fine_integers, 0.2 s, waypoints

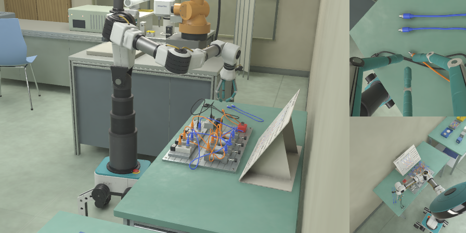R 555 26 73, -10 33 -94, 26 -90 -34, 20, tips 0 -17 199, 14 9 200, -14 8 200. Base. Camera 683 -2142 787, -17 92 -36, 98 19 3
55472,2578,7340,-27661,-3932,701,2037,0,-1666,19912,1413,850,19968,-1436,833,19965,0,0,0

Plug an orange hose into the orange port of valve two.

55499,2544,3828,-27680,-3687,671,2044,0,-1741,19959,1413,886,19965,-1478,809,19932,9,13,1
